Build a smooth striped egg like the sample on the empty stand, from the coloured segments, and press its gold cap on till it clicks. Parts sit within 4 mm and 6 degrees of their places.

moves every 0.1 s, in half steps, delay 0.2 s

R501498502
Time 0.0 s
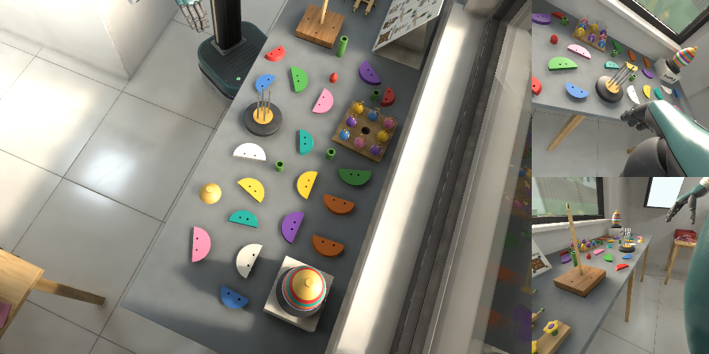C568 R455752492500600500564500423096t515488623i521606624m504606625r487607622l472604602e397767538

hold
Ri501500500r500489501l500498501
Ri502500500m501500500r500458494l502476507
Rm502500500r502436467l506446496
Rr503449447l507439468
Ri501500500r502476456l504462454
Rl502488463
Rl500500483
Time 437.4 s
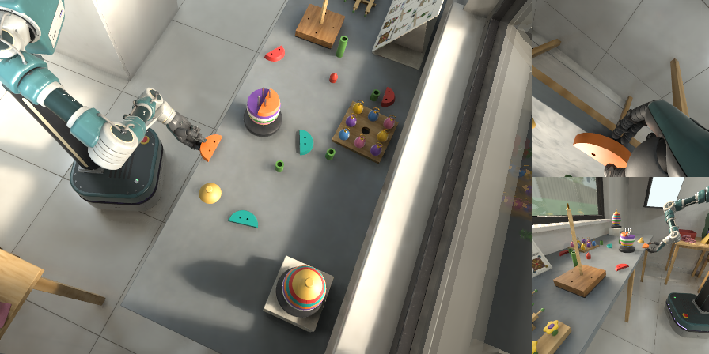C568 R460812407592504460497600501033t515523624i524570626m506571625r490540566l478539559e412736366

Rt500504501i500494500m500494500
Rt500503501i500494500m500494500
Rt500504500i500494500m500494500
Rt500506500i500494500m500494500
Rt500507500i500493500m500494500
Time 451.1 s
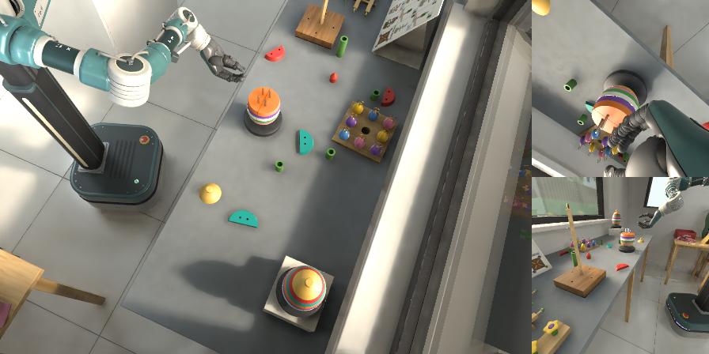C568 R492758438591502459498600501021t514522624i525557626m507558625r490542556l479541551e428700391

R494498492519520494500t500487500i500517500m500515500l500500502
R494498492523524492500t500491500r500500501
R494496492523524494500m500504500
R495496489523524494500
R495498489523526492500
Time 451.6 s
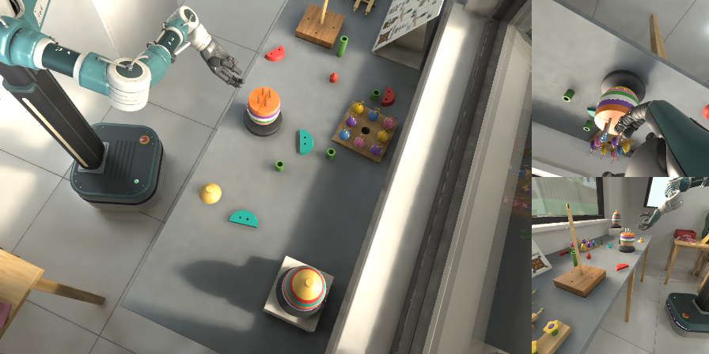C568 R491758435583505445505599516055t515512624i524582626m506582625r490540566l479539559e427702389

R497500488523526492500
R498498490524524491500
R497498488524524491500
R497498488523524494500
R500498487523524494500
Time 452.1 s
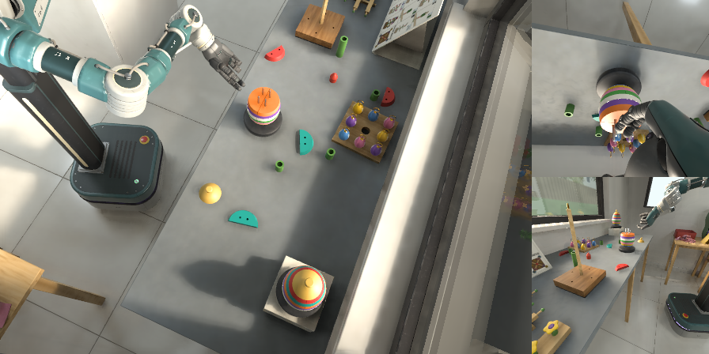C568 R490758431567516428519591537058t515510624i524584626m506583625r490540566l479539560e425706386

R501500488523524492500
R500500487523526492500
R500498487523526494500
R502500486523524494500e494502487
R503500488523524492500
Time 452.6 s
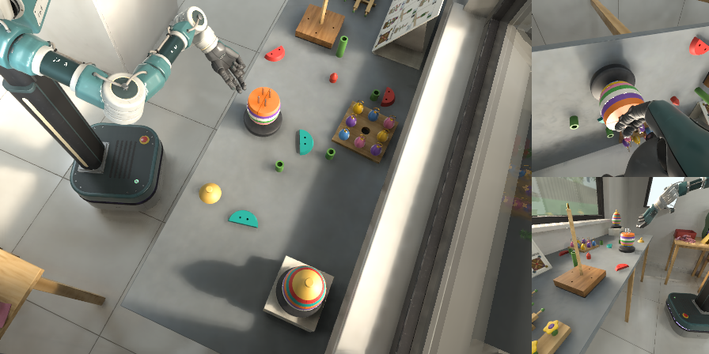C568 R490758427552528419534580549058t515510624i524584626m506583625r490540566l479539560e424709383

R505498487523524492500
R505500487524524491500
R505502487524524491500
R505502487523524494500
R506500484523524494500
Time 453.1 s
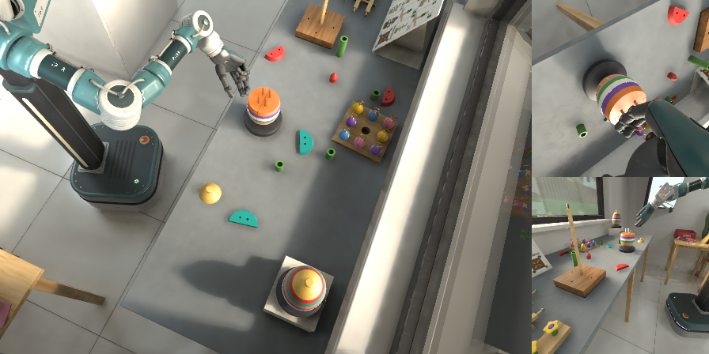C568 R490759422535544417551565556058t515510624i524584626m506583625r490540566l479539560e421711380

R508500483523526492500
R508502483523526492500
R509504485523524494500
R508502483523524494500
R508504483523524492500
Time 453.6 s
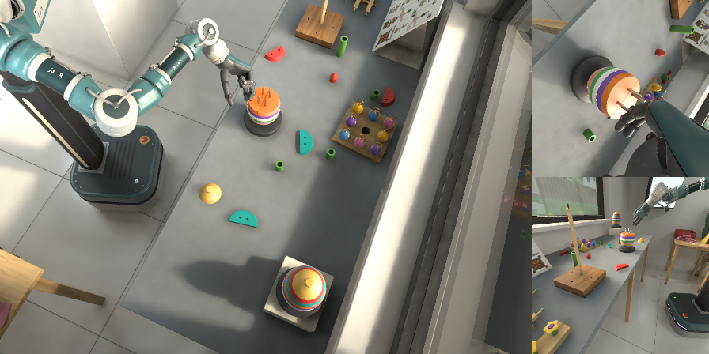C568 R492761418519560422569548554058t515510624i524584626m506583625r490540566l479539560e419713377

R510504484523524492500
R510504484524524491500
R511504482524524491500
R511506482523524494500
R512506483523524494500
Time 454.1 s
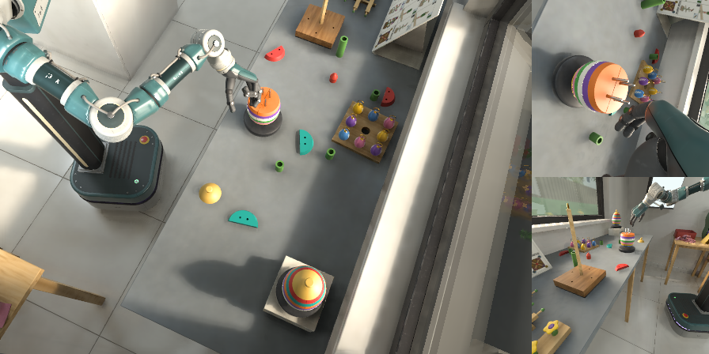C568 R495762413507576435583531546058t515510624i524584626m506583625r490540566l479539560e416716373

R512506483523526492500
R513506481523526492500e491504491
R513508481523524492500
R513508481523524492500
R516506482525524493500
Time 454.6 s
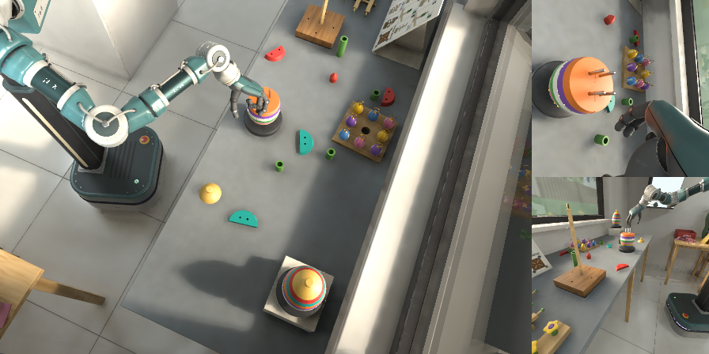C568 R499765408499589455595515528058t515510624i524584626m506583625r490540566l479539560e412719370

R516506482525524493500
R515508480523526492500
R518508481523526492500
R518510481523524492500
R516510482523524492500
